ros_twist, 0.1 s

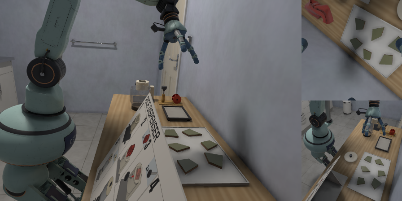R 480 -79 345, 20 -52 -83, 9 85 -52, 142, tips 0 -82 147, 71 41 147, -71 41 147. Base. Camera 322 -802 419, 8 95 -32, 100 -6 7

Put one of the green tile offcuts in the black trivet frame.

twist: {linear: {x: 0.036, y: 0.011, z: -0.061}, angular: {x: 0.56, y: -0.79, z: -1.33}}
gripper: {position: 0.142}
thumb: {thumb_x: 0.000, thumb_y: 0.000, thumb_z: 0.000}
index: {index_x: 0.000, index_y: 0.000, index_z: 0.000}
middle: {middle_x: 0.000, middle_y: 0.000, middle_z: 0.000}
cmd_vel: {linear: {x: 0.000, y: 0.000}, angular: {z: 0.00}}
